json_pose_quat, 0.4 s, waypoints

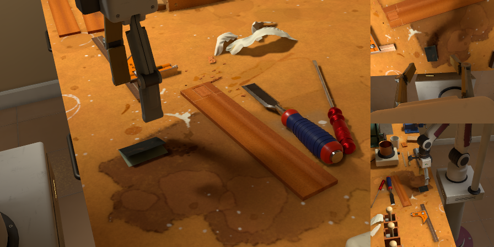R 289 103 106, 0 0 -100, 15 -99 0, 100. Camera 206 -447 425, 21 80 -57, 95 -31 -8
{"arm": {"position": [0.289, 0.103, 0.106], "rotation": [0.000, 0.997, 0.076, -0.001], "gripper": 0.100}}

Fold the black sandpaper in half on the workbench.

{"done": true}
